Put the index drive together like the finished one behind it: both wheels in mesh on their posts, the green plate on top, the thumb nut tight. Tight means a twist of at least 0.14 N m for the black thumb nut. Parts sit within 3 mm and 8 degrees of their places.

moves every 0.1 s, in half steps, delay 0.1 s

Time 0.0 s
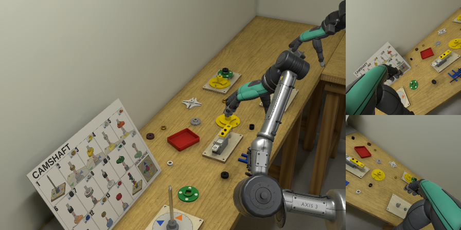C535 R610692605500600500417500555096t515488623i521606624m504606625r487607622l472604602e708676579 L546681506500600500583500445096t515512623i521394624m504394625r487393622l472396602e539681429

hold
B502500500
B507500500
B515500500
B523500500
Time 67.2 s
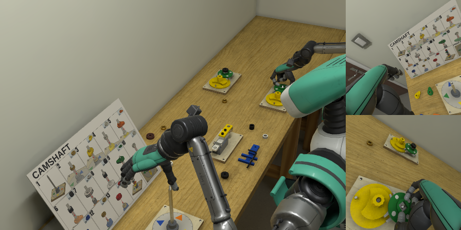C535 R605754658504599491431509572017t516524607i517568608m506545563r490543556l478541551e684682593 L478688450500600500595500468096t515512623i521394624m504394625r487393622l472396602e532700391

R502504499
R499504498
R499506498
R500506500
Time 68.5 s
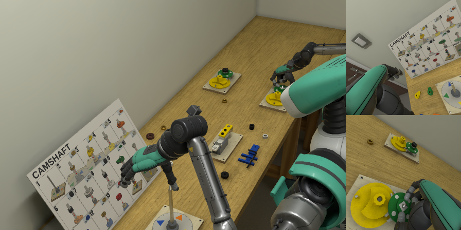C535 R605756657504599491431509572017t516525607i517568608m506545563r490543556l478541551e684682593 L478688450500600500595500469096t515512623i521394624m504394625r487393622l472396602e532700391

R500498500t500500499i500499500
Rt500499500i500501500
Rt500498500i500502500
Rt500497500i500503500
Rt499497500i499503500
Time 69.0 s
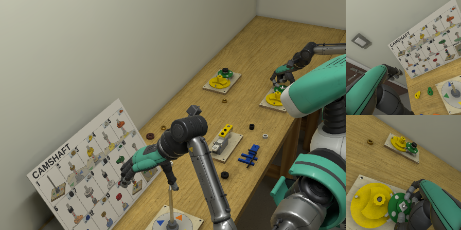C535 R605755657504599491431509572020t516522606i517570608m506545563r490543556l478541551e684682593 L478688450500600500595500468096t515512623i521394624m504394625r487393622l472396602e532700391

Rt500497500i499504500m500499505r500499502l500499503
Rm500499506r500498506
Rm500500507r500498504l501497504
Rm500500506r500497504l501499504
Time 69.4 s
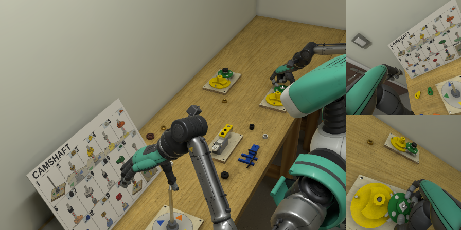C535 R605755657504599491431509572024t516520606i516574608m506544569r490541560l478540554e684682593 L478688450500600500595500468096t515512623i521394624m504394625r487393622l472396602e532700391

Rr500498503l501499504
hold
Rm500500501r500500502
Rm500500501r500500502l500500501
Rm500500501l500500501
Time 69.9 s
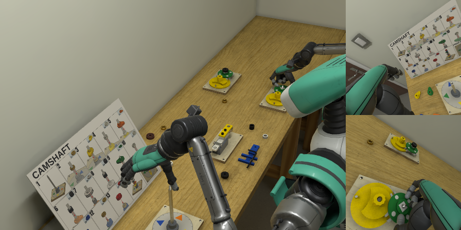C535 R605755658504599491431509572024t516520606i516574608m506543573r490539564l479539559e684682593 L478688450500600500595500468096t515512623i521394624m504394625r487393622l472396602e532700391

R500496500m500500501
R500486500r500501501
R499470498r500501501
R499454498
R496442495503498501500
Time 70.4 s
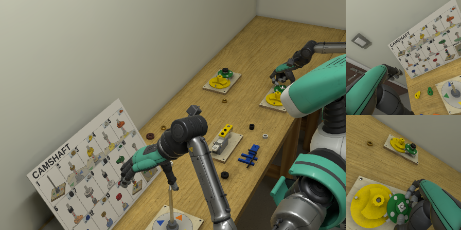C535 R605752657504599491431509572024t516520606i516574608m506543574r490540566l479539559e684681592 L478688451500600500595500469096t515512623i521394624m504394625r487393622l472396602e532700391

R481430486506494504500
R462426474509490505500
R441432461511488506500
R427448452510488504500
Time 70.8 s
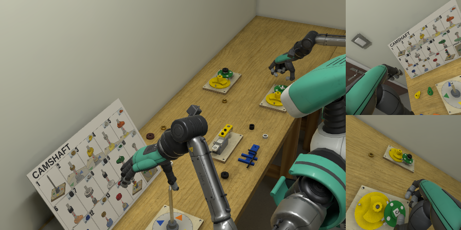C535 R600738654501600496427504569024t516520606i516574608m506543574r490540566l479539559e685679590 L478688450500600500595500469096t515512623i521394624m504394625r487393622l472396602e532700391

R424466444508486503500
R424480444503484501500
R424488440500482500500
R424492438498482501500
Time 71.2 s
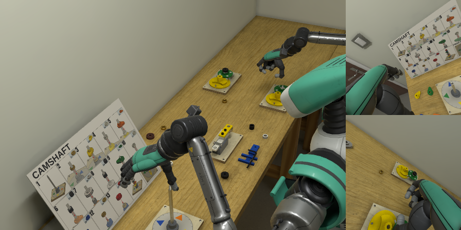C535 R585731643500600500421500561024t516520606i516574608m506543574r490540566l479539559e681683595 L478688450500600500595500469096t515512623i521394624m504394625r487393622l472396602e532700391

R425496431501482502500
R431498429501482502500
R441498433500484500500
R454498443498488501500e442636545
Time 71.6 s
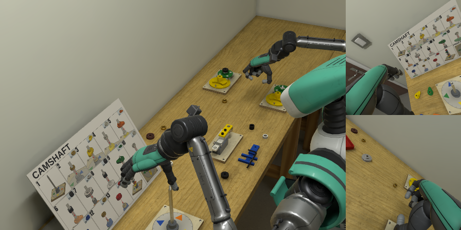C535 R570730629500600501414500550024t516520606i516574608m506543574r490540566l479539559e673696605 L478688450500600500595500469096t515512623i521394624m504394625r487393622l472396602e532700391

R458498450498488501500
R451496438500486500500
R443500422500482500500
R441498416500482500500
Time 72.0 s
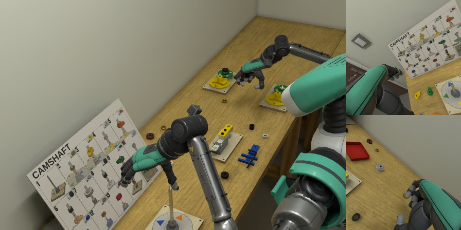C535 R561730618500600500410500543024t516520606i516574608m506543574r490540566l479539559e658719610 L478688451500600500595500468096t515512623i521394624m504394625r487393622l472396602e532699391

R443498417500482500500
R447496420500482500500
R452498418500482500500
R457500414500482500500
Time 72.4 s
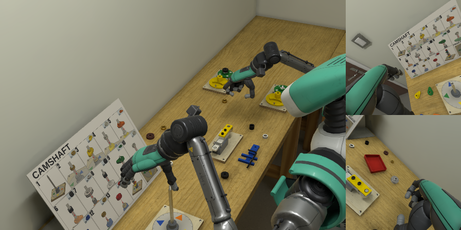C535 R549730601500600500405500531024t516520606i516574608m506543574r490540566l479539559e641726611 L478688450500600500595500469096t515512623i521394624m504394625r487393622l472396602e532699391

R462502410500482500500
R465500408500482500500
R467500408500482500500
R468504409501482502500
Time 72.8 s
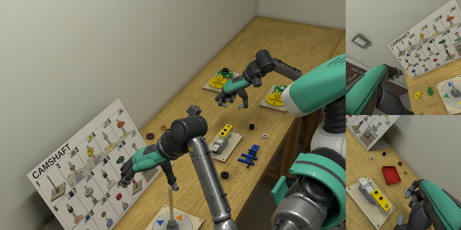C535 R542730583500600500402500519024t516520606i516574608m506543574r490540566l479539559e627729610 L478688450500600500595500469096t515512623i521394624m504394625r487393622l472396602e532699391

R472510408498484501500
R476516406498484501500
R481522404500484500500
R483526403500484500500
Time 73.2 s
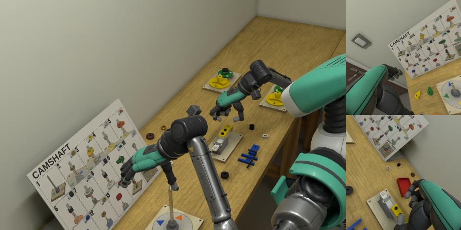C535 R536732564500600500400500507024t516520606i516574608m506543574r490540566l479539559e614732606 L478688450500600500595500469096t515512623i521394624m504394625r487393622l472396602e532699391

R484528405498484501500
R486532411498484501500
R489536418500486500500
R494540431500488500500e473516481
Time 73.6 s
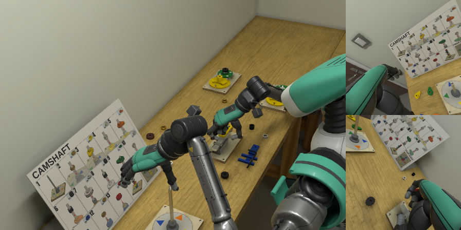C535 R533739546500600500400500496024t516520606i516574608m506543574r490540566l479539559e605736600 L478688450500600500595500469096t515512623i521394624m504394625r487393622l472396602e532699391

R497540443499490503500
R499534460499492503500
R501524471
R502512484500498500500
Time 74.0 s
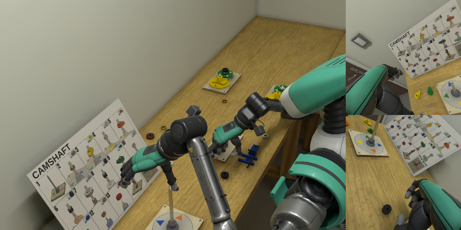C535 R532746535499600500401499489024t516520606i516574608m506543574r490540566l479539559e602739597 L478688450500600500595500469096t515512623i521394624m504394625r487393622l472396602e532699391

hold
R500500500
hold
hold
Rt500500501i500501502
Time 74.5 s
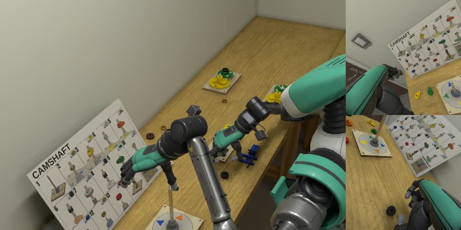C535 R532747534499600500401499489024t516519607i516574608m506543574r490540566l479539559e602739597 L478688450500600500595500468096t515512623i521394624m504394625r487393622l472396602e532699391

Rt501496508i499507510
Rt501485516i498519516
Rt500475515i499525513
Rt499474508i500519506
Ri501510500
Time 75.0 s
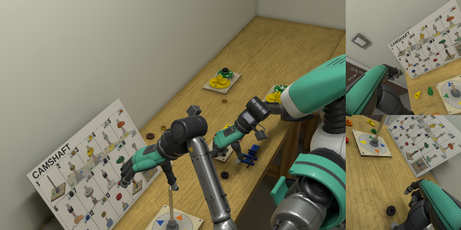C535 R532747534500600500401500489061t517496624i515601625m506543574r490540566l479539559e602739597 L478688450500600500595500468096t515512623i521394624m504394625r487393622l472396602e532699391

Rt499493499i501505499
Rt499498499
hold
Rt499499500
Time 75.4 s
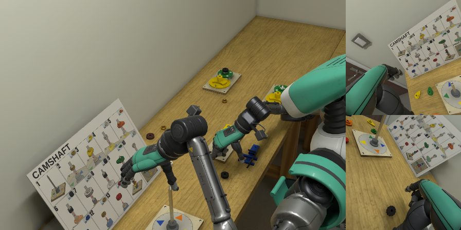C535 R532747534500600500401500489071t516488623i516605624m506543574r490540566l479539559e602739597 L478688450500600500595500468096t515512623i521394624m504394625r487393622l472396602e532699391

hold
hold
R500502500t500505501i500499500
R499506498t500511501i499494501
R499512498500502500500t500511501i499489501
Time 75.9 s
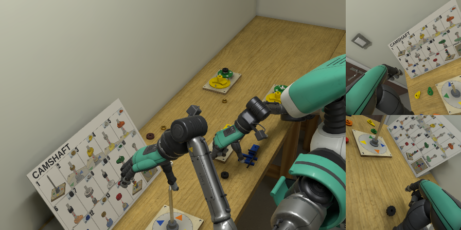C535 R532747534499600500401499489067t515491624i516603625m506543574r490540566l479539559e602739596 L478688450500600500595500468096t515512623i521394624m504394625r487393622l472396602e532699391

R499516498t500513500i500490500
R499518498500504500500t500512500i500493499
R501520497499504498500t500512500i500492499
R501524497499504498500t500513500i500489500
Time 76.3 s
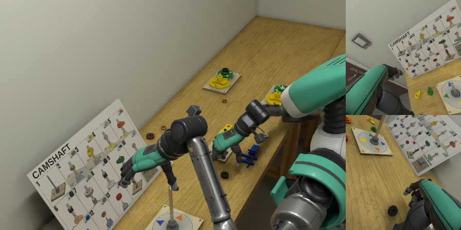C535 R532751533500600500400500491045t515507624i515590625m506543574r490540566l479539559e603741596 L478688450500600500595500468096t515512623i521394624m504394625r487393622l472396602e532699391

R500524500500504500500t500505500i500488500
R500524500t500503500i500495500
R500522500t500502500i500495500
R502520499
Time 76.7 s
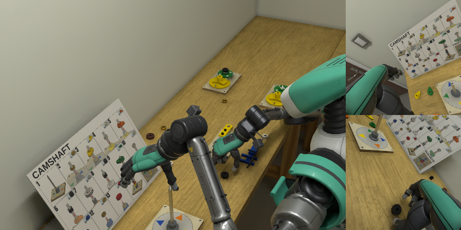C535 R532756533500600500400500493031t515515624i515579625m506543574r490540566l479539559e605743596 L478688450500600500595500468096t515512623i521394624m504394625r487393622l472396602e532699391

R502516499t500503500
R502512499t500503500i500496500
R500510500t500501500i500499500
Rt500503500i500497500
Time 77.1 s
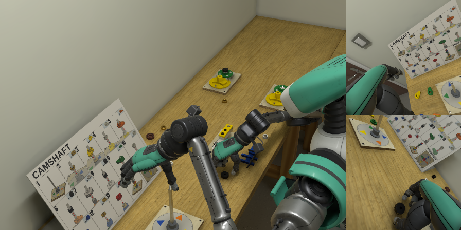C535 R532759533500600500400500493026t515518624i515574625m506543574r490540566l479539559e606744596 L478688450500600500595500468096t515512623i521394624m504394625r487393622l472396602e532699391

Rt501500500i500501500
Rt500499500
Rt500499500
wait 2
Rt500505500i500495500
R502502499
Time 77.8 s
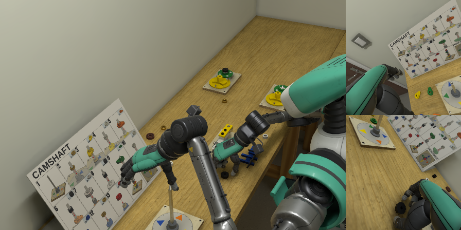C535 R532759533500600500400500493026t515518624i515575625m506543574r490540566l479539559e606744596 L478688450500600500595500468096t515512623i521394624m504394625r487393622l472396602e532699391

Rt500505500i500495500
Rt500504500i500495500
Rt500504500i500495500
Rt500504500i500495500
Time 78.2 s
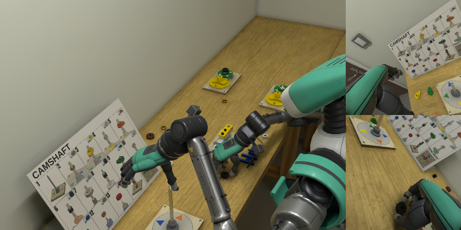C535 R532760533500600500400500493017t515524624i515568626m506543574r490540566l479539559e607745596 L478688450500600500595500468096t515512623i521394624m504394625r487393622l472396602e532699391

Rt500504500i500494500
Rt500502500i500494500
Rt500504499i500496499
Rt500509498i501492497m500500498r500500498l500501498
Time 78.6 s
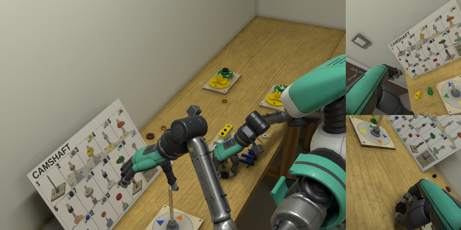C535 R532760533500600500400500493013t515526625i515565626m506543574r490540566l479539559e607745596 L478688450500600500595500468096t515512623i521394624m504394625r487393622l472396602e532699391

Rt501515496i502487495m500500497r500500497l501500497
Rt501515496m500500497r500500497l501500497
Rt501516496i502486496m500500497r500500497l501500498
Rm500500497r500500497l500500498
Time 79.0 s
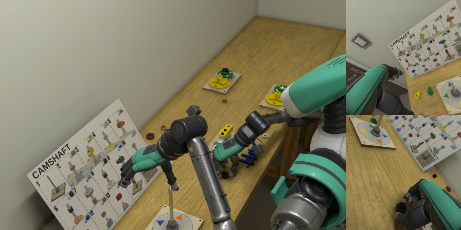C535 R532760533500600500400500493011t515527624i515564625m507544571r490540562l479539556e607745596 L478688450500600500595500468096t515512623i521394624m504394625r487393622l472396602e532699391

Rm500500497r500500497l500500498
R500498500m500500497r500500497l500500498
R500496500
R500492500m500500497r500501497l500501498
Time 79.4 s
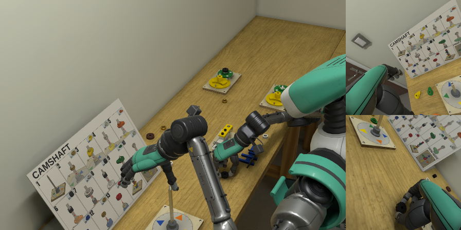C535 R532760533500600500400500493011t515528624i515564625m507544567r490540559l479539554e607744596 L478688450500600500595500468096t515512623i521394624m504394625r487393622l472396602e532699391

R500488500
R500486500m500500497
R500486500
R500484500m500501498r499501499l500501499
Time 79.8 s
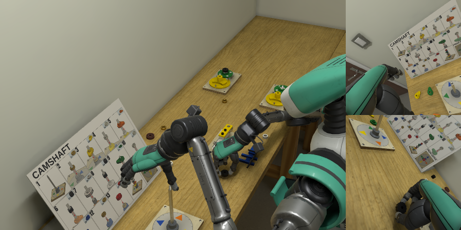C535 R532757533500600500400500493011t515528624i515564625m507544564r490541557l479540552e605744596 L478688450500600500595500468096t515512623i521394624m504394625r487393622l472396602e532699391

R500482500
R500482500
R502486499r500502499l500501499
R502490499
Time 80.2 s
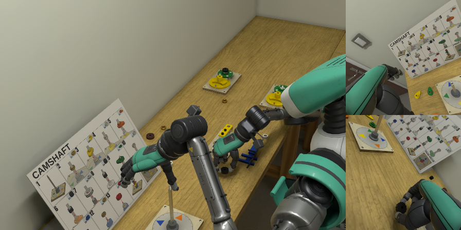C535 R532754533500600500400500493012t515528624i515564625m507545563r490542556l478541551e604743596 L478688450500600500595500468096t515512623i521394624m504394625r487393622l472396602e532699391

R500492500
R498494501
hold
R500498500
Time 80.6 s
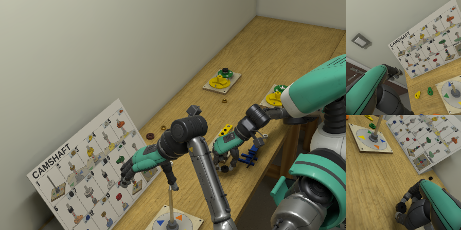C535 R532753533500600500400500493012t515528624i515564625m507545563r490543556l478542550e603742596 L478688450500600500595500468096t515512623i521394624m504394625r487393622l472396602e532699391

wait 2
R500486500
R500472500
R500458500
R500452504500502500500
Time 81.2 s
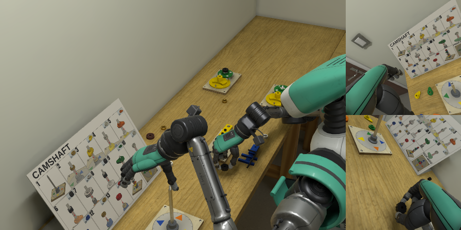C535 R532749533500600500400500493012t515528624i515564625m507545563r490543556l478542550e601740595 L478688450500600500595500469096t515512623i521394624m504394625r487393622l472396602e532699391

R500442522500506500500
R500438543500508500500
R503442566500510500500
R507454581500510500500e531472535
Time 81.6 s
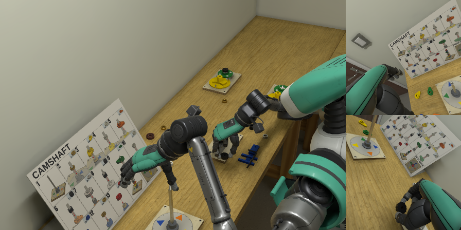C535 R532738539500600500400500497012t515528624i515564625m507545563r490543556l478542550e600735598 L478688450500600500595500468096t515512623i521394624m504394625r487393622l472396602e532699391

R512468584500512500500
R513480581502512499500
R514488578502512499500
R516492582500514500500
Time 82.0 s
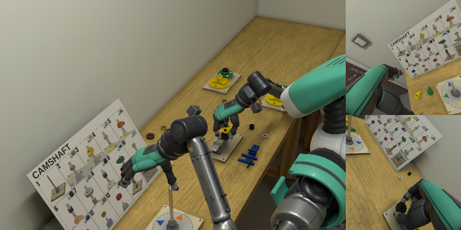C535 R534732555500600500400500505012t515528624i515564625m507545563r490543556l478542550e609732604 L478688451500600500595500468096t515512623i521394624m504394625r487393622l472396602e532700391

R519492585500514500500
R520492587499514498500
R523494584501514497500
R526498580502514499500
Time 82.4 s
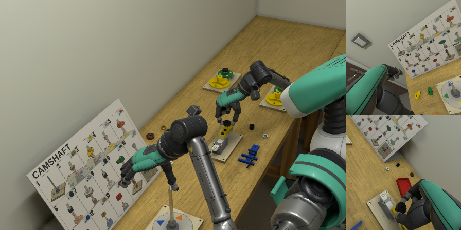C535 R538730572500600499401500515012t515528624i515564625m507545563r490543556l478542550e620731608 L478688450500600500595500468096t515512623i521394624m504394625r487393622l472396602e532700391

R529498579501514502500
R532500580500514500500
R532500580500514500500
R532500580502514499500
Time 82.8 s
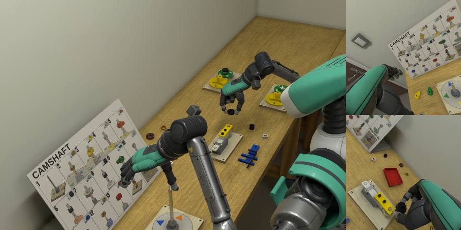C535 R544730589500600500403500525012t515528624i515564625m507545563r490543556l478542550e633730611 L478688450500600500595500468096t515512623i521394624m504394625r487393622l472396602e532700391

R535498577502514499500
R539496575500516500500
R544498573500516500500
R550500571500516500500
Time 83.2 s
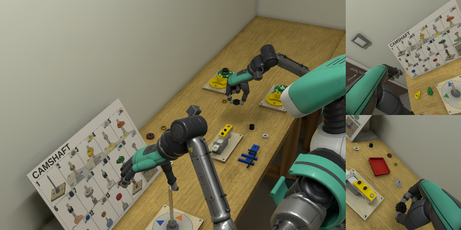C535 R551730604500600500406500535012t515528624i515564625m507545563r490543556l478542550e646726611 L478688450500600500595500468096t515512623i521394624m504394625r487393622l472396602e532700391

R552500570500514500500
R552502570500514500500
R552502570502514499500e575446487
R550500566502516499500
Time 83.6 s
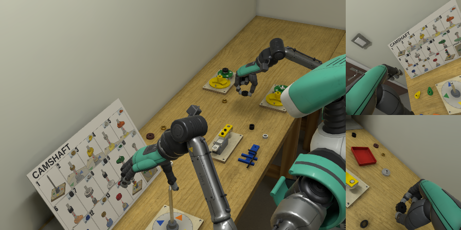C535 R561731618500600500410500544012t515528624i515564625m507545563r490543556l478542550e661718609 L478688450500600500595500468096t515512623i521394624m504394625r487393622l472396602e532700391

R548498561500514500500e553462483
R546498555500512500500
R549504553500512500500
R553508558499514498500
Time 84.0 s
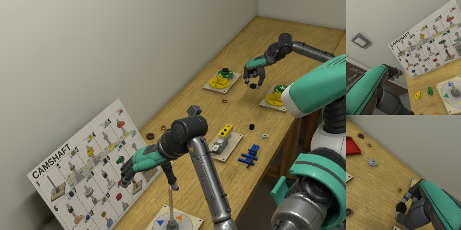C535 R571730630499600500415499552012t515528624i515564625m507545563r490543556l478542550e669718606 L478688450500600500595500468096t515512623i521394624m504394625r487393622l472396602e532699391

R560514558499514498500
R563514556501514497500
R566518553501514497500
R568522552501514497500
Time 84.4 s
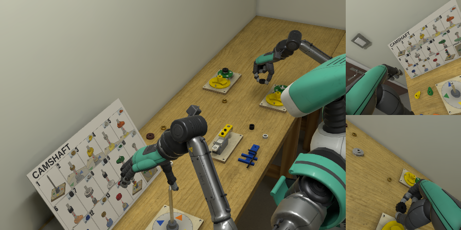C535 R583733642500600500420500560012t515528624i515564625m507545563r490543556l478542550e670730602 L478688451500600500595500468096t515512623i521394624m504394625r487393622l472396602e532699391

R569526550499514498500
R569526548500514500500
R564524541502512499500
R555522534501510497500
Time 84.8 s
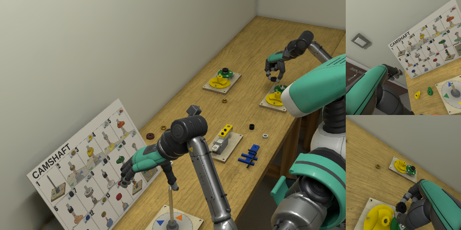C535 R596738652499600500426499567012t515528624i515564625m507545563r490543556l478542550e672739596 L478688451500600500595500468096t515512623i521394624m504394625r487393622l472396602e532699391

R543520526499508498500
R531514518499506498500
R520510512
R509506505502502499500
